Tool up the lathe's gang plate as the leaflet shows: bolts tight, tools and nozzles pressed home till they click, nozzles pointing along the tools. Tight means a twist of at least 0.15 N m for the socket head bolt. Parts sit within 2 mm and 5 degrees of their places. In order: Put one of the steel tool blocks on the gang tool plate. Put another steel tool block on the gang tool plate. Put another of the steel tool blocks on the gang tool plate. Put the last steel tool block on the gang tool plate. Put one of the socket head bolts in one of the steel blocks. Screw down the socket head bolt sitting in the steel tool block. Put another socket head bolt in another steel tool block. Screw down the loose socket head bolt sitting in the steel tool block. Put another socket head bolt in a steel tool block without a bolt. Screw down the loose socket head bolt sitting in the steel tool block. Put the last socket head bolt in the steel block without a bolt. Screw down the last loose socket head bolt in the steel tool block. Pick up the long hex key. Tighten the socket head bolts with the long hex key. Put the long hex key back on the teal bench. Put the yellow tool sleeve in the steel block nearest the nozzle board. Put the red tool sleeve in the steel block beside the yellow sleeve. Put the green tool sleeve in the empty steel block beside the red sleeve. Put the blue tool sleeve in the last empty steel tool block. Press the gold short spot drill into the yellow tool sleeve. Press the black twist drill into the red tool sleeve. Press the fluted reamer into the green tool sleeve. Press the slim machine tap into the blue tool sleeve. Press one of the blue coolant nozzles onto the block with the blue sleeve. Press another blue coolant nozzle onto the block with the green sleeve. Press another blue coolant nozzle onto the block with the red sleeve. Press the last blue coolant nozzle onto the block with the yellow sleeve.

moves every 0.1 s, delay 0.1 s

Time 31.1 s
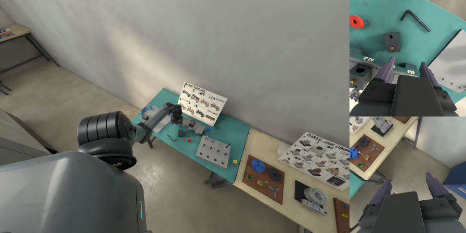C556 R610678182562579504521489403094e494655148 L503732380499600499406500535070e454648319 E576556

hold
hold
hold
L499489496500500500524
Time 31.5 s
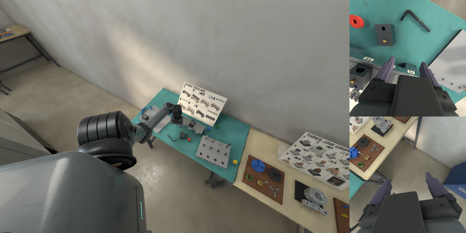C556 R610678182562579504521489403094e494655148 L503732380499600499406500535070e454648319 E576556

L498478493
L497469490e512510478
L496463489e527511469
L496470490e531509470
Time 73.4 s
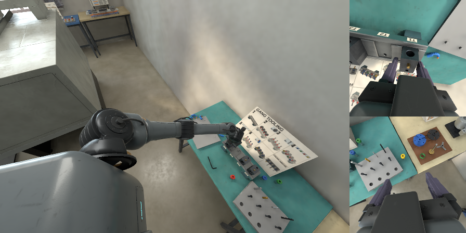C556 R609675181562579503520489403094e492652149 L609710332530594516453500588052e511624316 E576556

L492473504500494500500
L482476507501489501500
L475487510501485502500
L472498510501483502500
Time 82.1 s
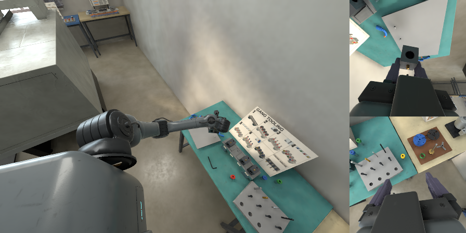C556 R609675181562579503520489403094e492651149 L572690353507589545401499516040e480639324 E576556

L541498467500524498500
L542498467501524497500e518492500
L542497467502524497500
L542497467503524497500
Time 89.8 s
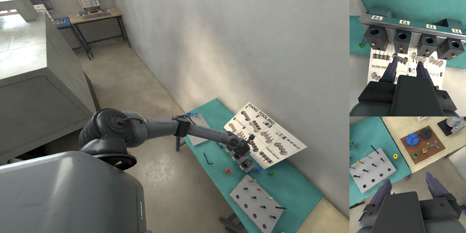C556 R607675174562579502518489402094e491652145 L618697310551582527454500589052e504626318 E576556

B513464441
B512467446
B509475459
B506485475
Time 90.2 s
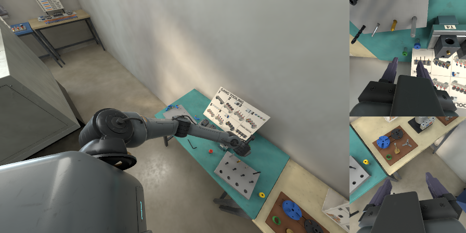C556 R607679182562579503519489402094e490656153 L616701317551582527453500588052e502630325 E576556

B503494489
B506493485
B512484469
B518475452
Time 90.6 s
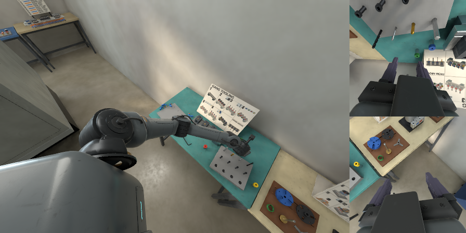C556 R612674179561579503519489402094e495650148 L621696315550582528453499588052e509624320 E576556

B522469442
B523468441
B520471447
B516478459
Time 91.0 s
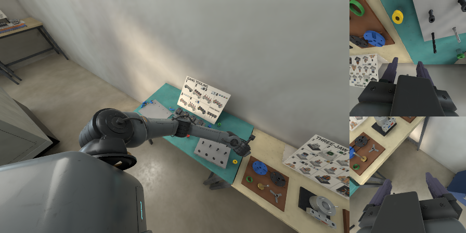C555 R611677181562579503519489403094e494654151 L620699316551582527453500588052e505628323 E576556

B509488476
hold
hold
hold
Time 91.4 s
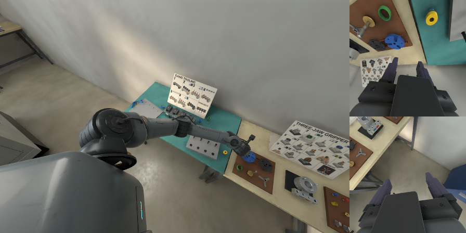C556 R608676182561579504521489403094e492653149 L615699318550582528451499587052e505627321 E576556

hold
hold
hold
L496496499494493500491
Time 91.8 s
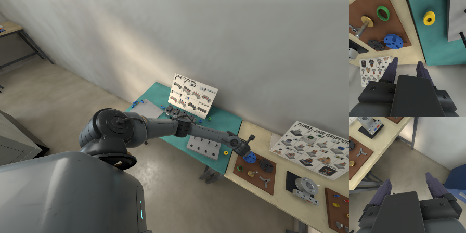C556 R609676182562579504520489403094e492653149 L616699317550582528452500588052e505627321 E576556

L491493497488485500500
L487491498485479500500
L483491500483476501500
L481493503483476502500
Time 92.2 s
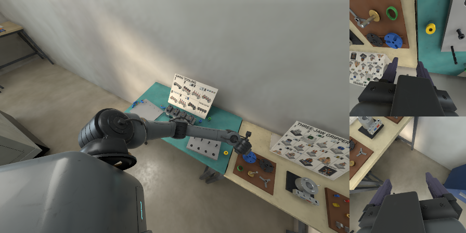C556 R609676182562579504520489403094e492653149 L611695316544587524432515572051e502631319 E576556

L481495507485478502500
L483497509488482501500
L483499511491485502500
L476501515490482503500
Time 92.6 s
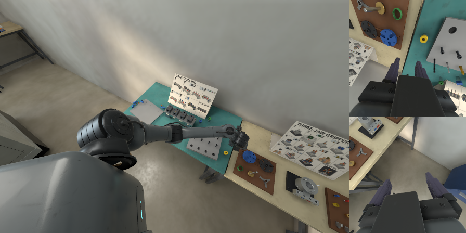C556 R609676182562579504520489403094e492653149 L603693320536592517413526543043e497637315 E576556

L469503520489478503500
L466506521490479504500
L470506519492482504500e487512485
L475505516494486503500
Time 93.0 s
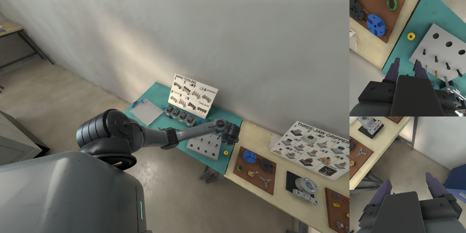C556 R608676182561579504520489403094e492653149 L590695328527596512404526510043e490642310 E576556

L477505514496488503500
L470507517495485504500
L462509520494482505500
L456512520494482506500
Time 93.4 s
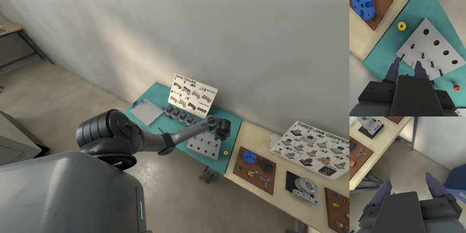C556 R609676182562579504520489403094e492653149 L577698335519598508403520486043e485646304 E576556

L455512519495482506500
L455512518496482506500
L454512517496483507500
L454512517496484507500
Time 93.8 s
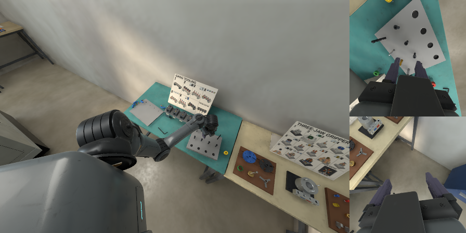C556 R609676182562579504520489403094e492653149 L557703344509600504410510458043e478650298 E576556

L458512515496485506500
L472513510497489504500
L487513505499495502500
L496509502
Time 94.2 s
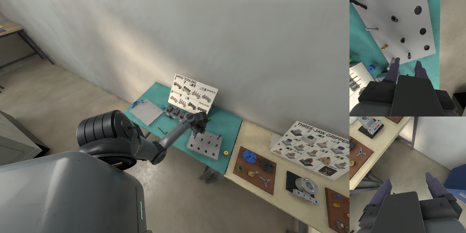C556 R608676182562579504520489403094e492653149 L542709349501600500419501442043e473652295 E576556

L498505501500499501500
hold
L500500500
hold
hold
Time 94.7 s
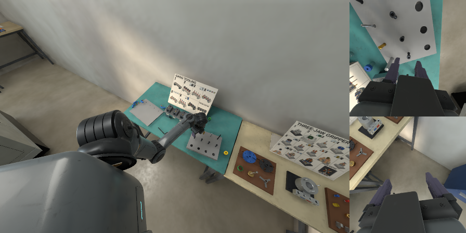C556 R609676182562579504520489403094e492653149 L541711350500600500420500441043e472652297 E576556

hold
hold
L500500501
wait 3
L499507499500500500486
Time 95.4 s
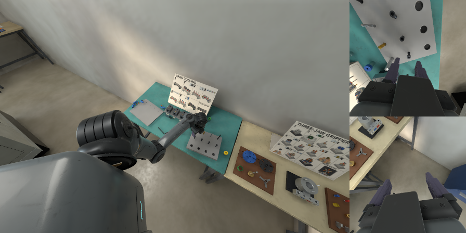C556 R609676182562579504520489403094e492653149 L540711350500600500419500441043e472652297 E576556

L497514499
L497517499
L500516500
L501514500
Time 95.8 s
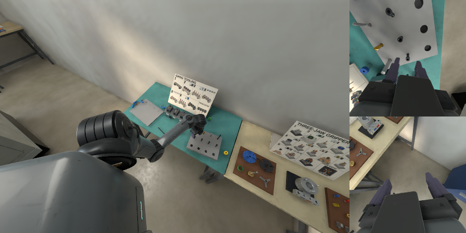C556 R608676182562579504520489403094e492653149 L540716350500600500419500441043e470652298 E576556

L500512500
L499508500
hold
L500501500
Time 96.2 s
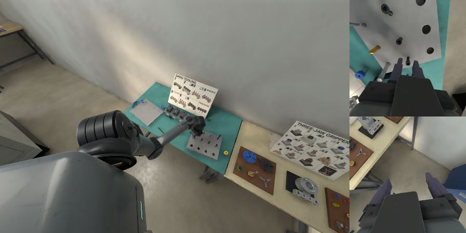C556 R609676182562579504520489403094e492653149 L540721350500600500419500441029e469652301 E576556

L500501500500500499471
L500500500
hold
hold
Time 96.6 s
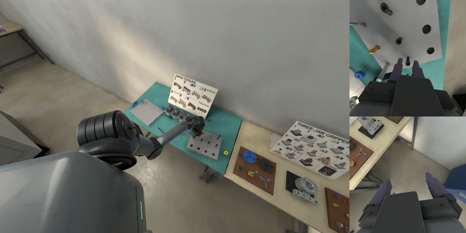C556 R608676182562579504520489403094e492653149 L540721350500600500419500441026e468652301 E576556

hold
hold
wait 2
L500487500
L498474502500499500500
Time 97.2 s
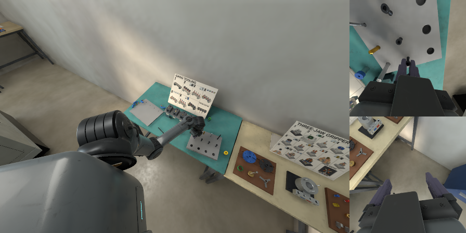C556 R609676182562579504520489403094e492653149 L540721350501600500419500441011e468652301 E576556

L491470513500495501500
L482471525500491501500
L476474534500488500500
L473480538500486500500
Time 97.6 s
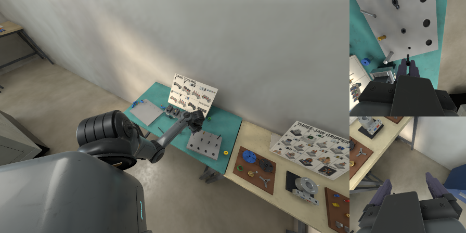C556 R609676182562579504520489403094e492653149 L536709355501600500424500435011e471652297 E576556

L471483540500485501500
L471482541500485501500
L471482540500485500500
L472483540501485500500
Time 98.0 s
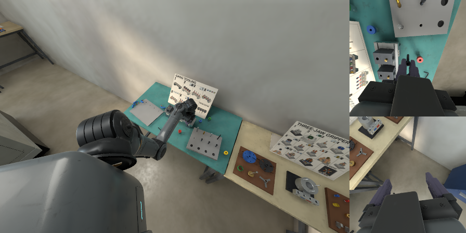C556 R609676182562579504520489403094e492653149 L523700373500600500440500420011e474651301 E576556

L471483540501485501500
L471482540500485501500
L472482540500485500500
L472483540500485500500
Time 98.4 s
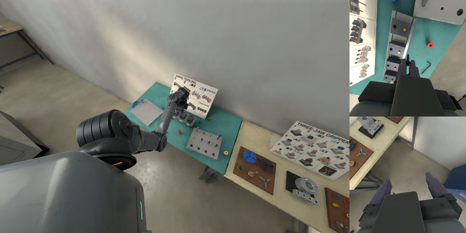C556 R609676182562579504520489403094e492653149 L510693390500600500461500408011e475648311 E576556

L472483539501485500500
L471483539501485500500
L472485539500486500500
L474489537500487500500
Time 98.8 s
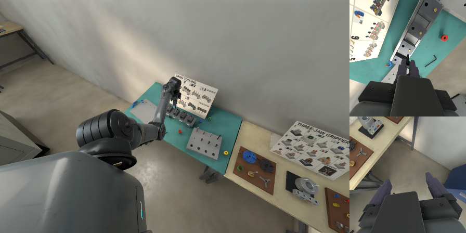C556 R609676182562579504520489403094e492653149 L497685408500600500483500401011e472642324 E576556

L482505526501490501500
L491521512501495501500
L497525502
L499520500
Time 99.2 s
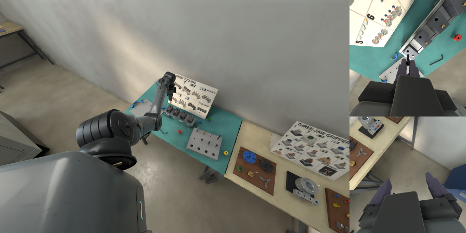C556 R608676182562579504520489403094e492653149 L489687420500600500498500400011e467637334 E576556

L500512501
L500505500
hold
hold
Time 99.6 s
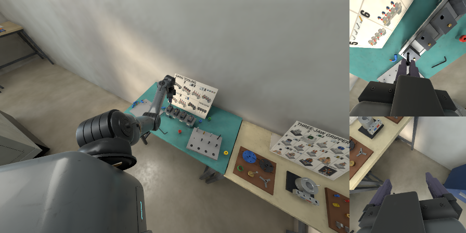C556 R609676182562579504520489403094e492653149 L489693420500600500498500400011e466637334 E576556

hold
hold
L501502500
L501505500
L500506500499500499500
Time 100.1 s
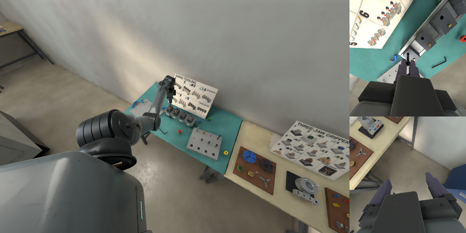C556 R609676182562579504520489403094e492653149 L489694420500600500498500400011e466637334 E576556

L500505500
L501505501
L501506500
L500505500
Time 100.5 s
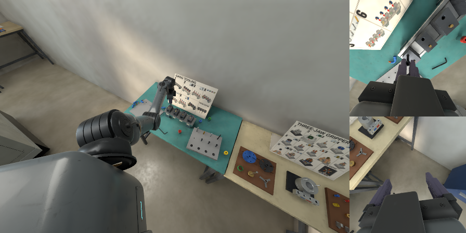C556 R609676182562579504520489403094e492653149 L489696420501600499498499400011e466637334 E576556

L500508499
L500500499
hold
hold
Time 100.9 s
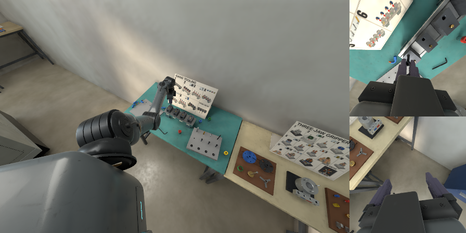C556 R609676182562579504520489403094e492653149 L490696420501600500498500400012e466637334 E576556

L499500500
hold
hold
L500496500
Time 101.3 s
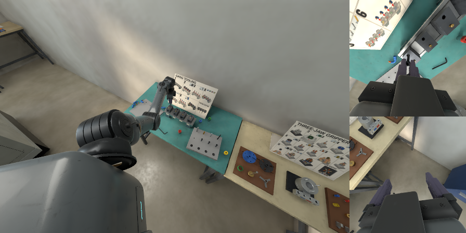C556 R609676182562579504520489403094e492653149 L489696420501600500498500400011e465637334 E576556

L500492500
L500493500
L500497500
L500499500
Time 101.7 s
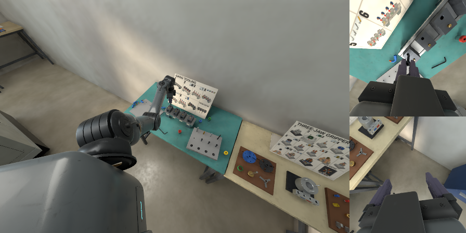C556 R609676182562579504520489403094e492653149 L489694420501600500498500400011e466637334 E576556

hold
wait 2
L500501500500500503500
L500503500500500507500
L500504500500500509500
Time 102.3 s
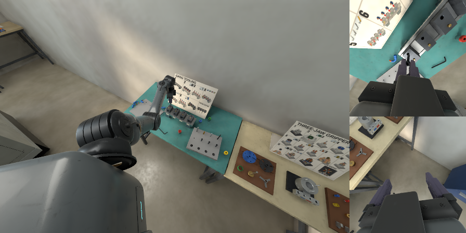C556 R609676182562579504520489403094e492653149 L489694420499600500498499400011e466637334 E576556

L501504500501500510500
L501505500501500510500
L500505500500500510500
L499504500500500508500
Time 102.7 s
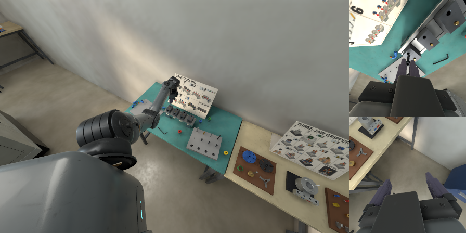C556 R609676182562579504520489403094e492653149 L490696420484599500498500400011e464635337 E576556

L499506500
L499508499500500501500
L499500498
hold
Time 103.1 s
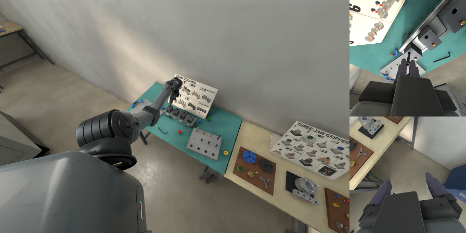C556 R609676182562579504520489403094e492653148 L490696421477597500498500400012e464633340 E576556

hold
hold
hold
hold
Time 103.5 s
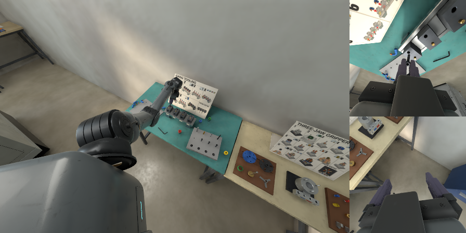C556 R609676182562579504520489403094e492653149 L489696420476597500498500400012e464633339 E576556

L500496500
L500493500
L500494500
L500497500
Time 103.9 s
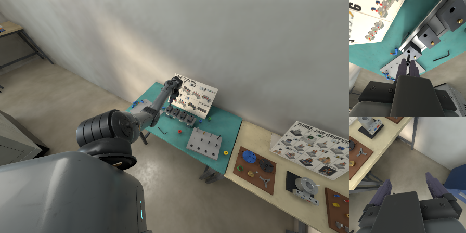C556 R609676182562579504520489403094e492653149 L489694420477597500498500400012e464633339 E576556

hold
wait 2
L500501500
L499503500
L498505500500500501500
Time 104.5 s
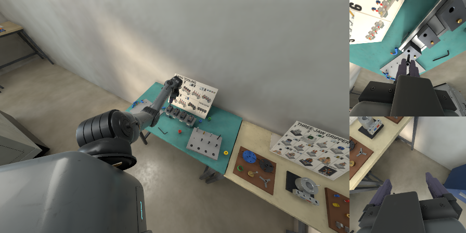C556 R609676182562579504520489403094e492653149 L489694420477597500498500400012e464633339 E576556

L498506500
L499506500
L500505500
L500506500
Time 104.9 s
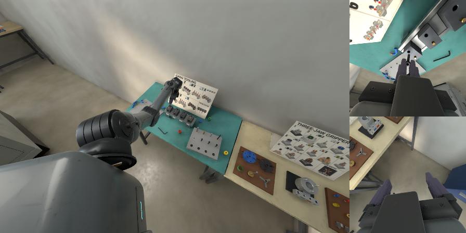C556 R609676182562579504520489403094e492653149 L489696420476597500498500400012e464633339 E576556

L500509499500500500500
L499500499
hold
hold
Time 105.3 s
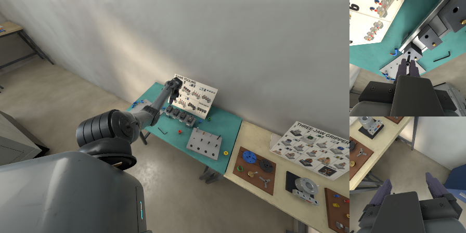C556 R609676182562579504520489403094e492653148 L489696420476597500498499400012e464633340 E576556

hold
hold
hold
hold
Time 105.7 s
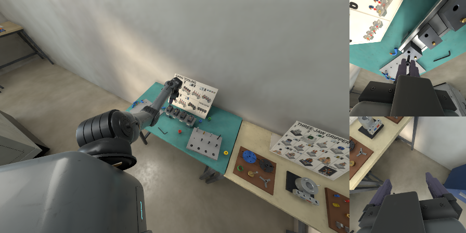C556 R609676182562579504520489403094e492653149 L489696420476597500498499400012e464633340 E576556

L500502500
L500504500
L500505499
L500504499
hold
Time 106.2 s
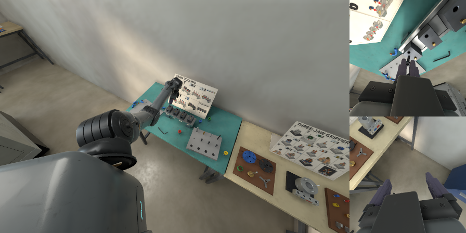C556 R609676182562579504520489403094e492653149 L489697420476597499498499400012e464633340 E576556

hold
L498504499
L498503498
L497504498
L497504499
L498504500
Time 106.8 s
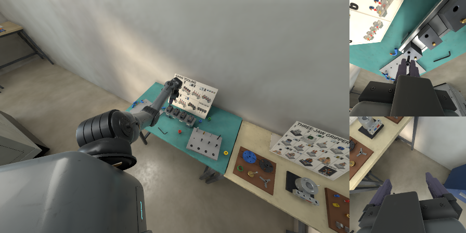C556 R609676182562579504520489403094e492653149 L489696420476597500498500400012e464633339 E576556

L499504500
L500504499
L501504499
L501503499
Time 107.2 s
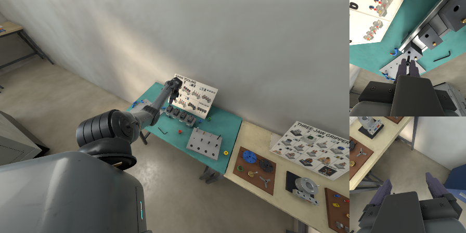C556 R609676182562579504520489403094e492653149 L489697420476597499498499400012e464632340 E576556

L499503499
L498503498
L498504498500499500500
L499504498
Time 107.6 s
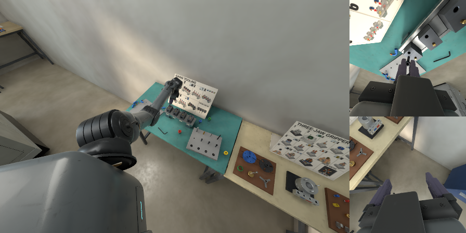C556 R609676182562579504520489403094e492653149 L489697420476597500498499400012e464633340 E576556

hold
L499505498
hold
L499504498
